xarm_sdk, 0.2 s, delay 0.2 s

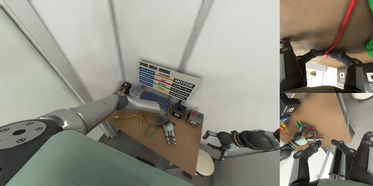R 410 -313 187, 6 37 -93, -56 -75 -34, 26, tips 0 -23 145, 23 100 132, 0 21 147, -23 103 129. L 466 -134 3, -3 -48 -88, 98 15 -11, 7, tips 0 14 127, 23 -98 133, 0 -10 131, -23 -99 132. Base. Camera 127 25 815, 61 23 -76, 35 -94 0
right.set_servo_cartesian([409.9, -312.9, 187.4, -159.7, 9.4, -33.4])
right.set_gripper_position(175)
right.move_thumb(0.0, -22.5, 144.5)
right.move_index(23.0, 99.8, 131.6)
right.move_middle(0.0, 21.1, 146.8)
right.move_ring(-23.0, 102.5, 129.1)
left.set_servo_cartesian([466.3, -134.3, 2.7, -172.9, 28.1, 101.9])
left.set_gripper_position(47)
left.move_thumb(0.0, 14.3, 127.4)
left.move_index(23.0, -98.0, 133.3)
left.move_middle(0.0, -10.3, 130.7)
left.move_ring(-23.0, -98.9, 132.1)
base.move(0.0, 0.0, 0.0)

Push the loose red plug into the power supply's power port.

right.set_servo_cartesian([410.2, -313.0, 187.5, -159.8, 9.4, -33.4])
right.set_gripper_position(177)
right.move_thumb(0.0, -23.2, 144.7)
right.move_index(23.0, 103.7, 127.8)
right.move_middle(0.0, 21.0, 146.8)
right.move_ring(-23.0, 102.8, 128.5)
left.set_servo_cartesian([463.8, -133.4, -1.0, -172.5, 27.9, 102.0])
left.set_gripper_position(0)
left.move_thumb(0.0, -0.7, 118.4)
left.move_index(23.0, -89.4, 139.9)
left.move_middle(0.0, 14.7, 111.6)
left.move_ring(-23.0, -88.9, 139.6)
base.move(-0.2, 0.0, 0.0)
